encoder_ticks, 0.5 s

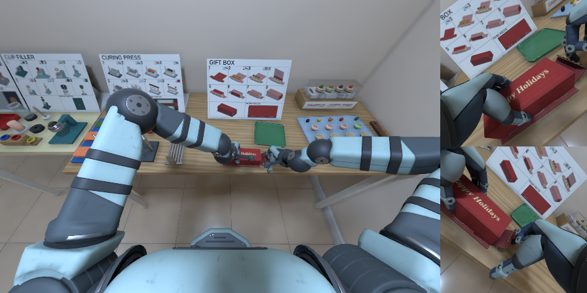R joints 121 53 38 130 36 34 -23, 453 -211 39, 2 16 -99, 100 -5 1, 44, tips 13 -10 103, 17 35 54, 5 58 106, -9 32 49. L joints 112 -4 50 102 38 26 16, 484 -85 30, -2 -31 -95, -100 5 0, 58, tips 11 -5 104, 17 -75 105, 3 -76 105, -11 -76 103. Torso joints 683. Base. Head 0 54. Camera 127 -2 606, 58 0 -81, 0 -100 0
3425,2652,2481,3523,2453,2432,1781,44,13,-10,103,17,35,54,5,58,106,-9,32,49,3322,2005,2622,3211,2476,2345,2226,58,11,-5,104,17,-75,105,3,-76,105,-11,-76,103,683,0,0,2048,2048,2667

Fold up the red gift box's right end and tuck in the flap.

3435,2674,2474,3525,2446,2418,1755,50,13,-11,103,17,35,54,1,69,105,-9,32,50,3321,2000,2624,3208,2478,2346,2231,43,16,-48,93,17,-48,101,3,-63,103,-10,-70,103,683,0,0,2048,2048,2667
